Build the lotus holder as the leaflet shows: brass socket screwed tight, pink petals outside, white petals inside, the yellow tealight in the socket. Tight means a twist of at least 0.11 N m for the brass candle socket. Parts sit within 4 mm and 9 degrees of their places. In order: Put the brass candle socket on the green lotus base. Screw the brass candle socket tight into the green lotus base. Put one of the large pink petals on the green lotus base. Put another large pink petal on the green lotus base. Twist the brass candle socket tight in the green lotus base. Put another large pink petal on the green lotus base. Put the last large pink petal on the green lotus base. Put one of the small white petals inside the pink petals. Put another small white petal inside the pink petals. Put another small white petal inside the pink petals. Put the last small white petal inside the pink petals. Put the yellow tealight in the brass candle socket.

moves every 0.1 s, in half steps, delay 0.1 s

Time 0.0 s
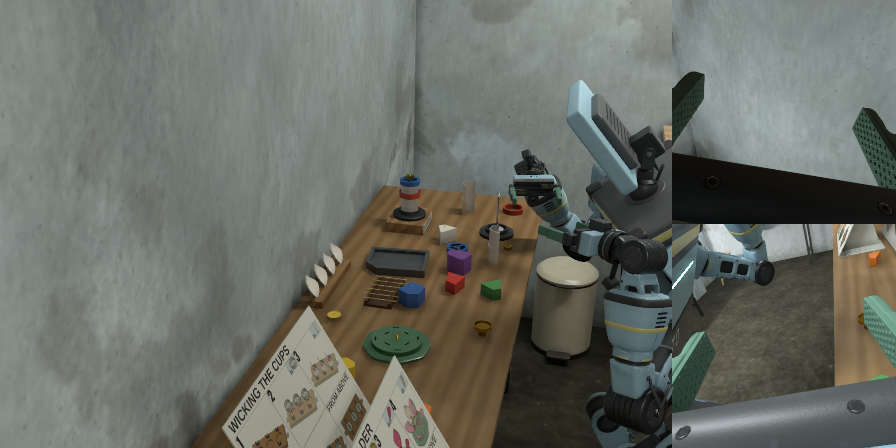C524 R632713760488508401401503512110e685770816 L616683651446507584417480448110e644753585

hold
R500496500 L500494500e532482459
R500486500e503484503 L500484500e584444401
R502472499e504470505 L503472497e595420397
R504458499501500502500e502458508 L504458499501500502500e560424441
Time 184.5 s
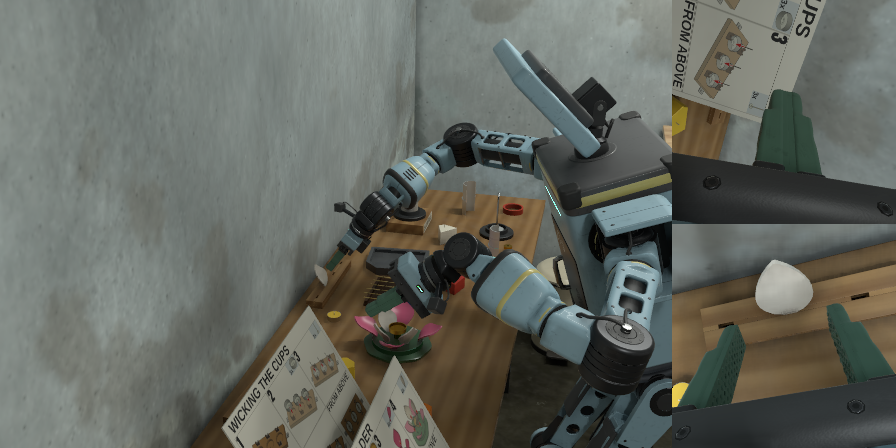C524 R490752750444581517530500596061e582675775 L509692579419557513443418508000e603676514

hold
R494508502
R488516505
R480526505
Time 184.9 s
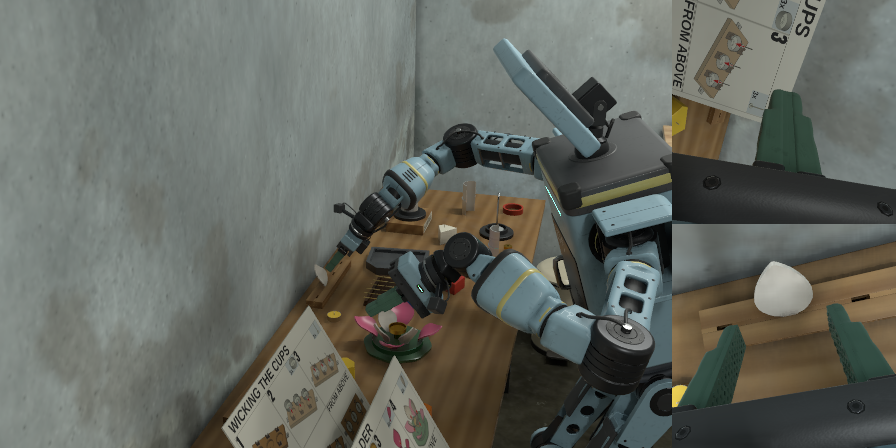C524 R489754750444581517530500595061e581676774 L509692579419557513443418508000e603676514

R476532507
R474534507
R476530509
R482524505
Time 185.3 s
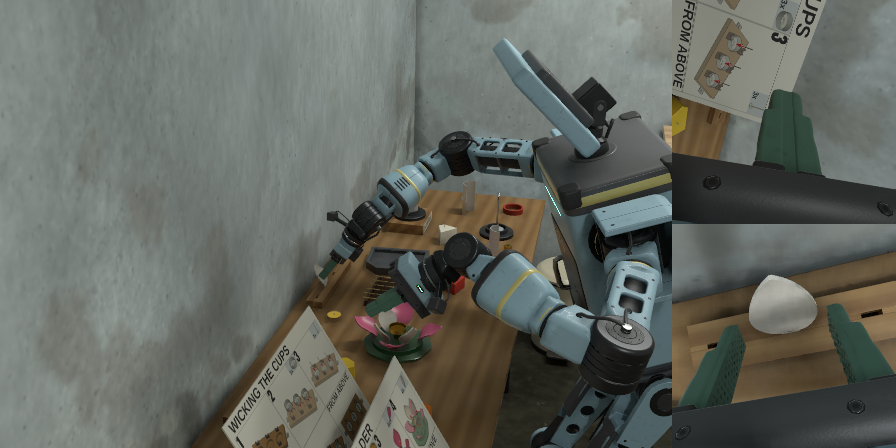C524 R483761752445581517530500596061e578681770 L509692579419557512443418508000e603676514

R486518505
R492512502
hold
R498500500
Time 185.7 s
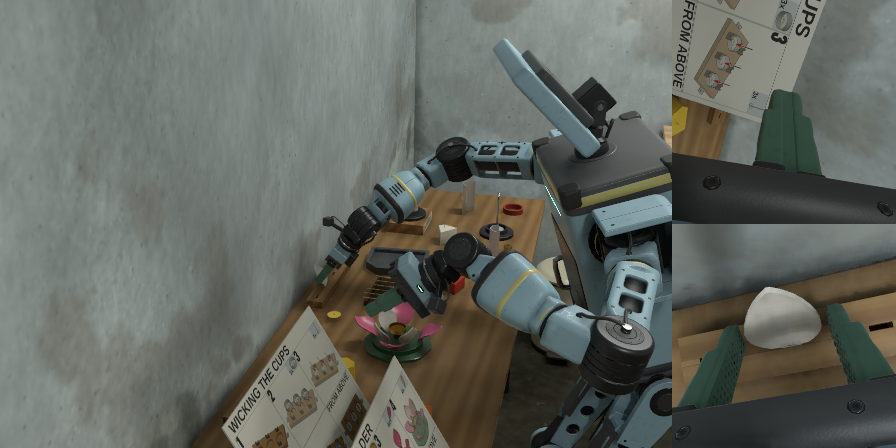C524 R482764752444581517529500596061e576683768 L509692579419557513443418508000e603676514

hold
R500500500500500500460
R500500500500500500460
R500500500500500500460
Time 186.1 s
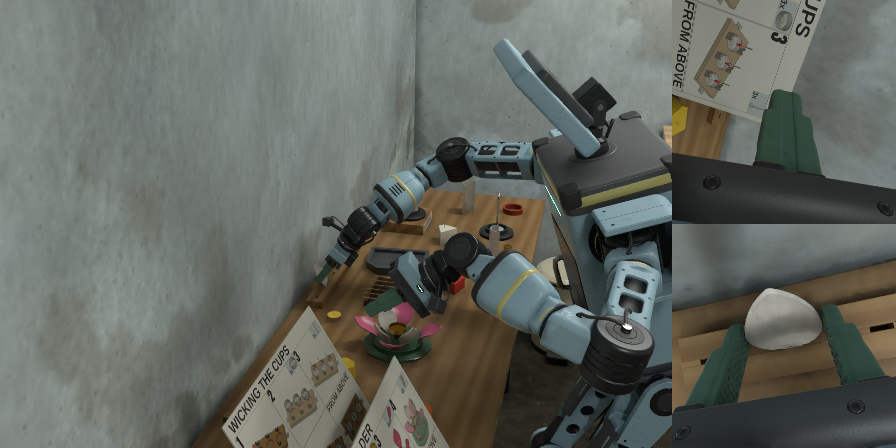C524 R482764752444581517529500596052e576683768 L509692579419557513443418508000e603676514

R500500500500500500490
R500496500500500500490
R500490500500500500490
R500482500
R500478500
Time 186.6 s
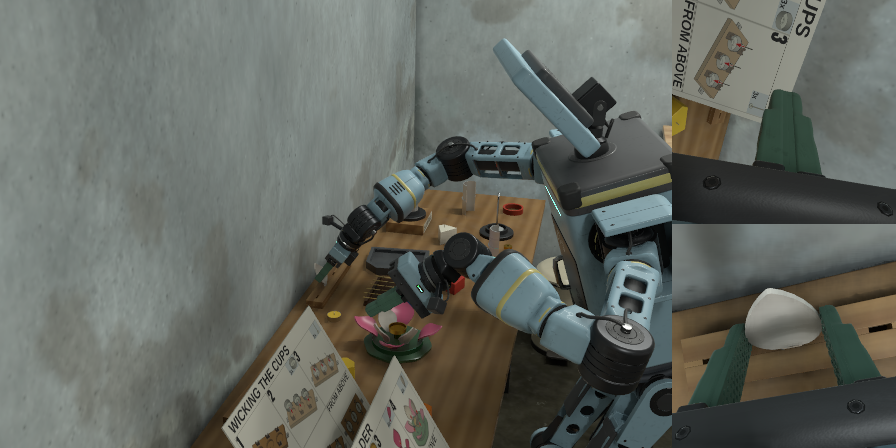C524 R482761752444581517529500596051e577682768 L509692579419557513443418508000e603676514

R500478500
R500482500e500484504
R500488500
R500494500
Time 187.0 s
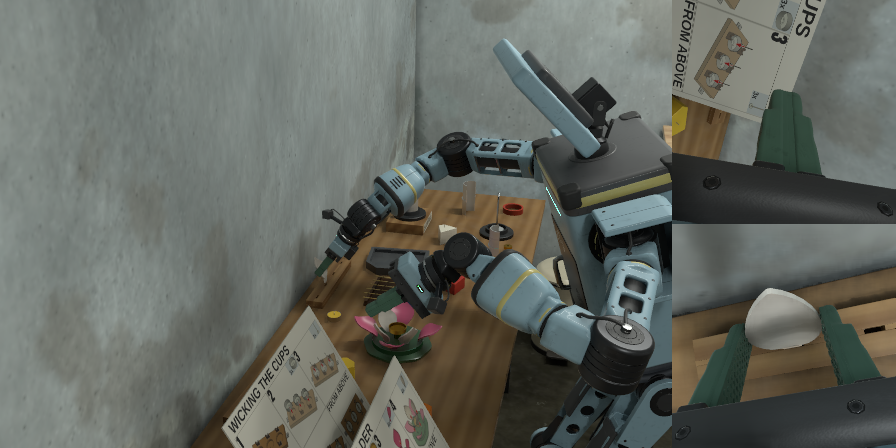C524 R482758752444581517529500596051e577679769 L509692579419557513443418508000e602676514

hold
hold
L500500500
R500494500
R500480500
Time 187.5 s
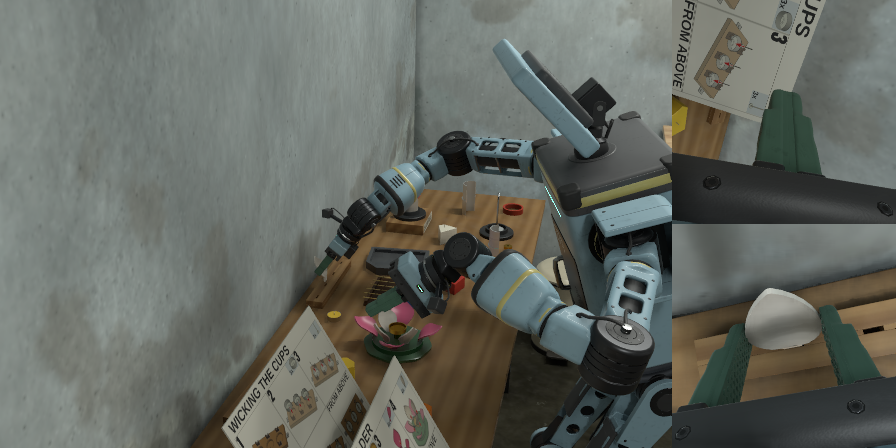C524 R482757752444581517530500596051e577679770 L509692579419557513443418508000e602676514

R506460496502498498500
R517442487504492496500
R541442474510482490500
R572464456517468481500e521456523
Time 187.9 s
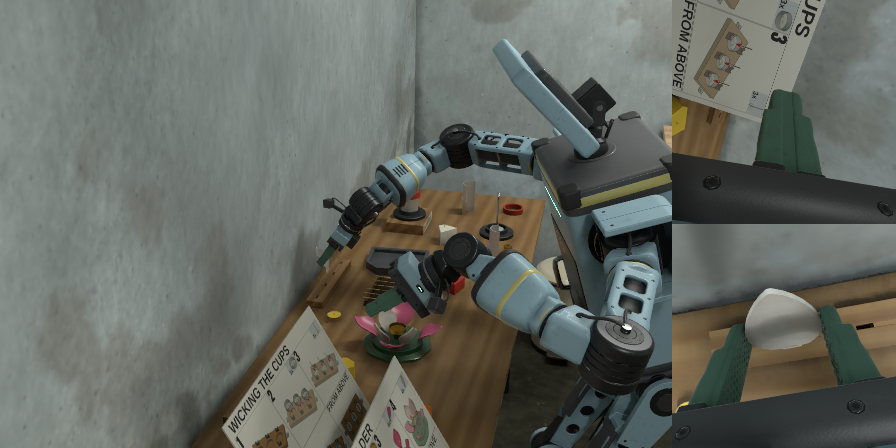C524 R486746750446583517523495597051e580672773 L509692579419557513443418508000e602676514

R593484443523458475500e517460517
R601488437527454471500e513464511
R605490435527454469500e508468506
R607488435525452471500e504468500
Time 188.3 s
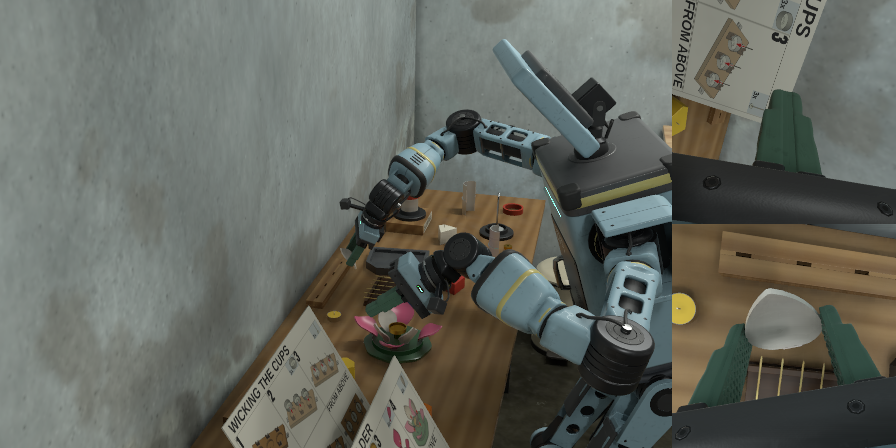C524 R507743737458589517488476596051e583664776 L509692579419557513443418508000e602676514

R607486435523450471500e500468494
R607488435521450469500e496470490
R605486435519450469500e489472483
R607488435517448469500e487474481
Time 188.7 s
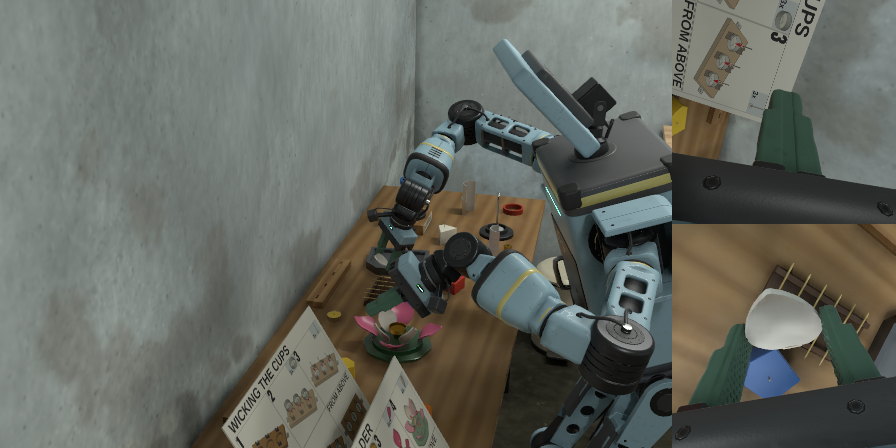C524 R530739723470594518449468580051e583658775 L509692579419557513443418508000e602676514

R607488437515448469500e483472473
R603488439515450469500
R593488445513456473500
R578490452509462478500
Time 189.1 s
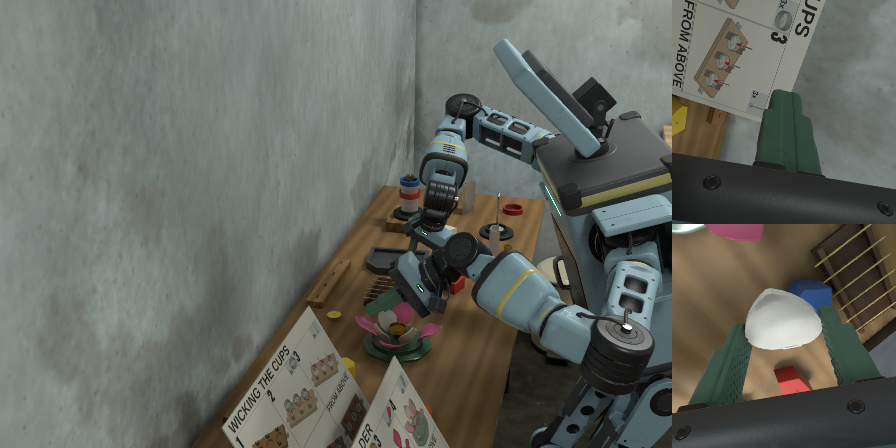C524 R551736711483596520418475552051e579652769 L509692579419557513443418508000e603676514

R556492465507472482500
R535496478505482488500
R519498489502490494500
R508500496
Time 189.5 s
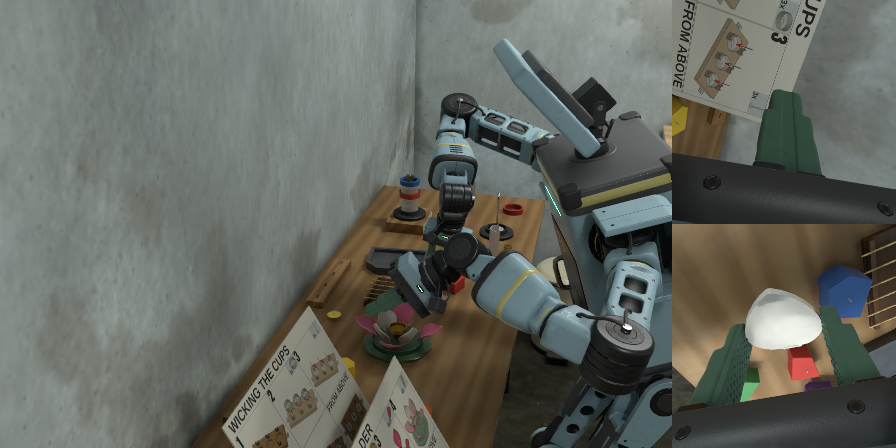C524 R560735705489597522409481538051e576651764 L509692579419557513443418508000e603676514

hold
hold
hold
B501500505
B505499518
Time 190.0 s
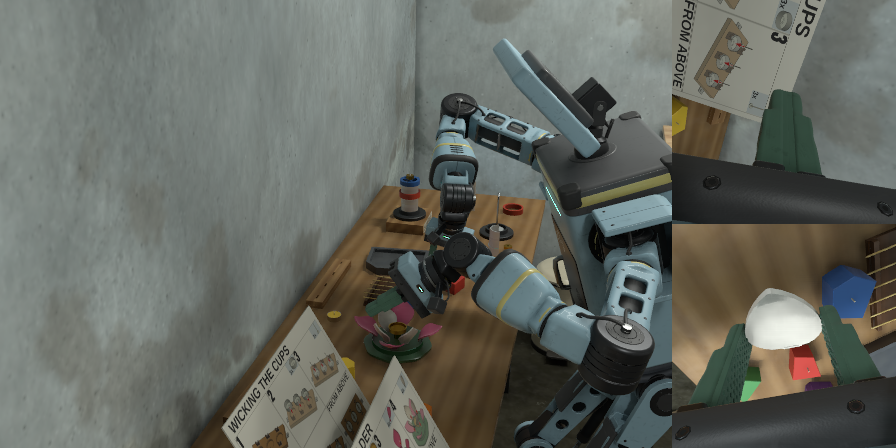C524 R560735705489597522409481538051e575651764 L509692579419557512443418508000e603676514

B509498536
B513497551
B515497560
B515497560
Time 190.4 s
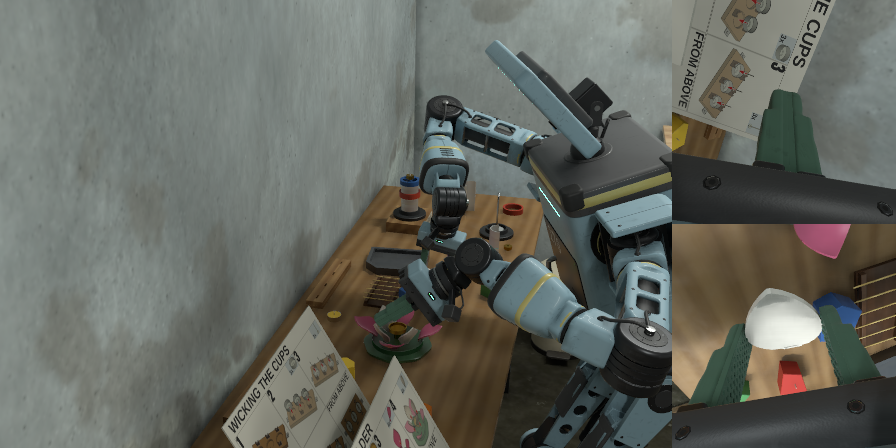C524 R551735696487597520405481527051e555651754 L514692564418557503443418502000e618676510

B513498552
B510498537
B505499519
hold
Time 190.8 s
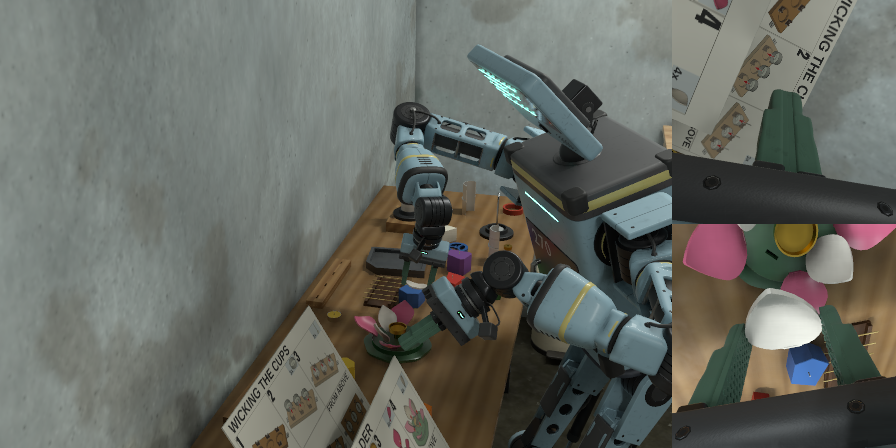C524 R540735683484597519403481513051e540651743 L523692547418557491443418494000e631676509

hold
hold
hold
hold
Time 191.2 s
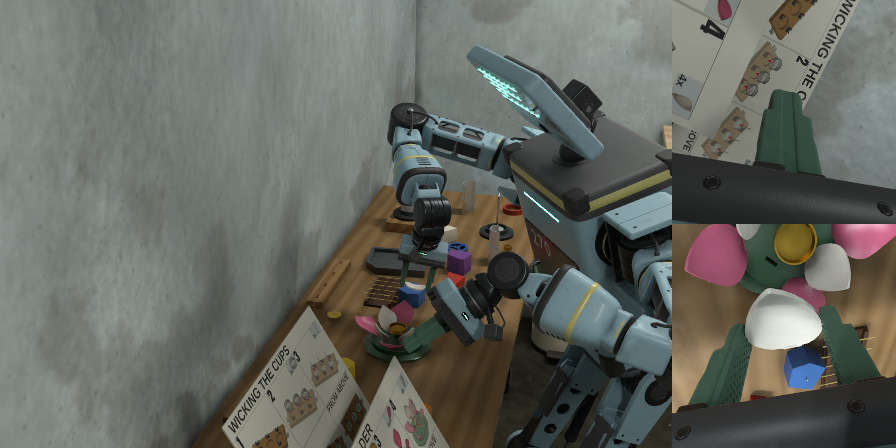C524 R541735683484597518403481513051e540651743 L523692547418557491443418494000e631676509

R502502502500496498500
R505502507501488494500
R509504514503478488500
R514506519504470482500
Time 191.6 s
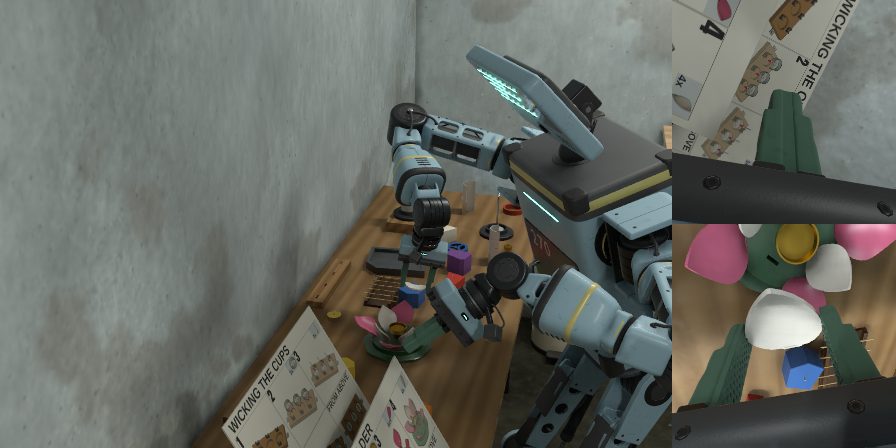C524 R541735684486597518401484507051e541652745 L523692547418557491443418494000e630676509

R519508527505458477500
R522508531504450472500
R523510534504446470500e512504529
R525510536504446470500
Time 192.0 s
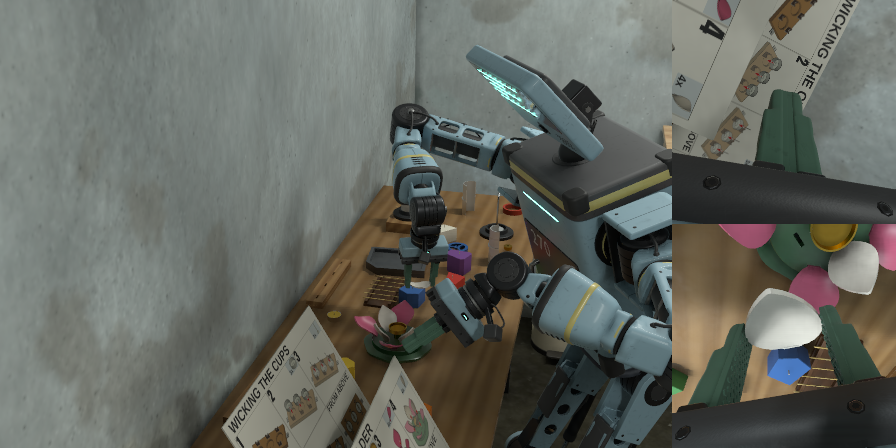C524 R546737691500598520405506469051e543654752 L523692547418557491443418494000e631676509

R523508536502446470500
R523510536500444469500
R523508536498444469500
R525508536497446469500e511512523
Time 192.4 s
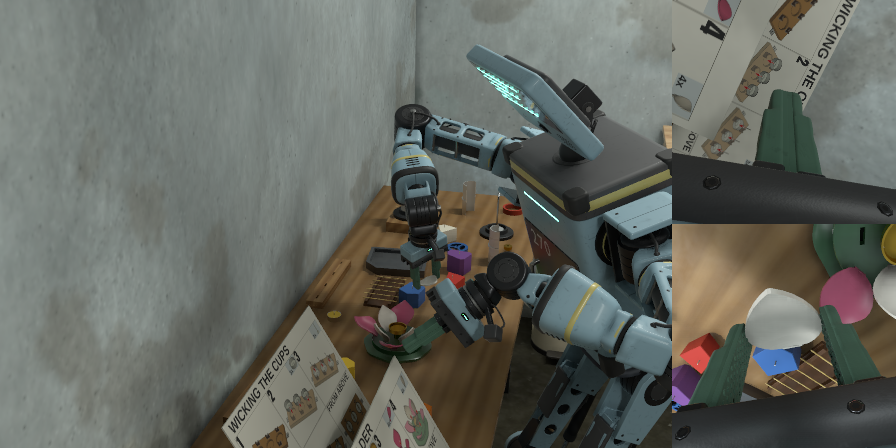C524 R551739699514596523429526434051e546657757 L523692547418557491443418494000e631675509

R523510536493446466500e512512521
R521508533491446465500e511514523
R515506526489446467500e507514514
R504506517487448466500e501514504
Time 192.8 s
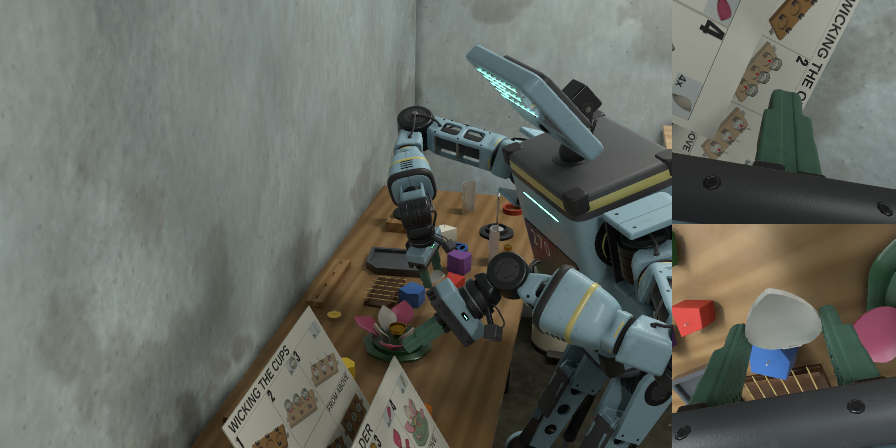C524 R556741705527593526463535414051e548660762 L523692547418557491443418494000e630676509

R488500499485448466500
R473500482483448466500
R457496462481450465500
R442492449479452465500
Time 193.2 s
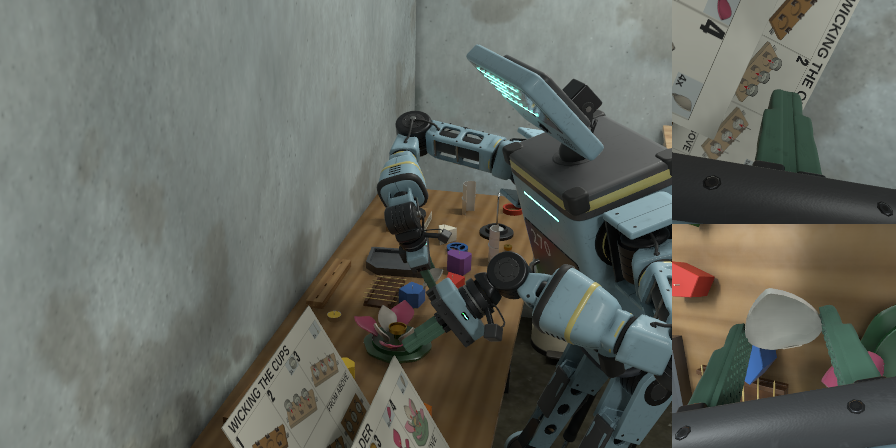C524 R552741704540587529508528404051e544663756 L523692547418557491443418494000e631676509

R431490440479454467500
R431494438478456469500e462518412
R442508447481464473500
R457522462488474481500
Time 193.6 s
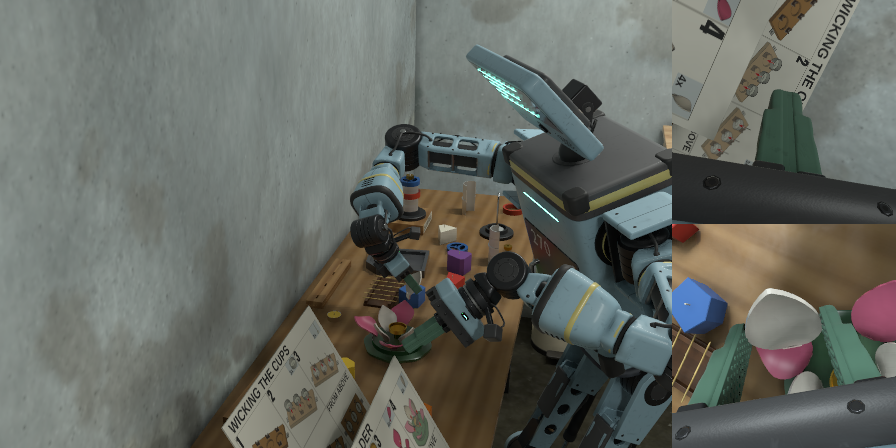C524 R538740691552579531544507410051e536668738 L523692547419557491443418494000e630676509

R478532481494486490500
R493532494
R500520502
R502508502500500502500
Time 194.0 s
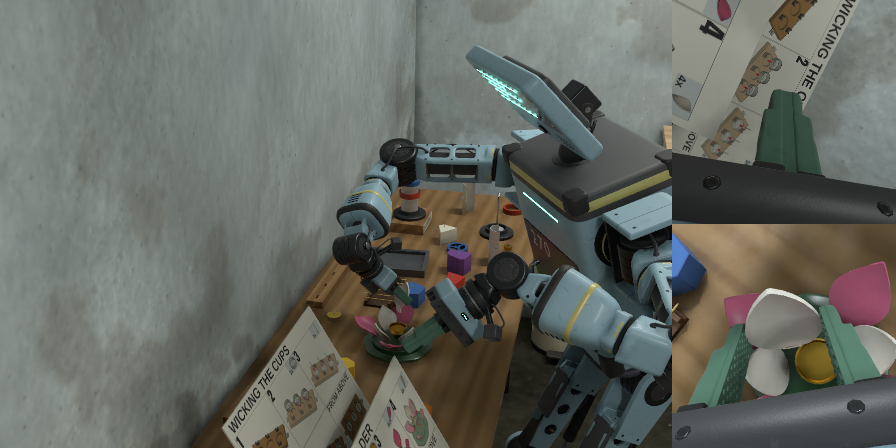C524 R534746687555577533552500414051e534672733 L523692547418557491443418494000e630676509

hold
hold
R509500498
R517502496500498502500
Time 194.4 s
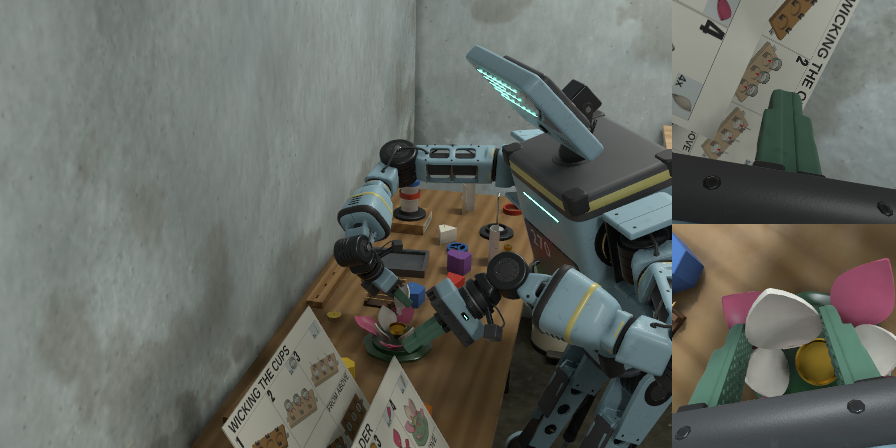C524 R534746687554577533552500414051e534672734 L523692547418557491443418494000e630676509

R526512491
R531524490500498502500
R522538494
R509544498
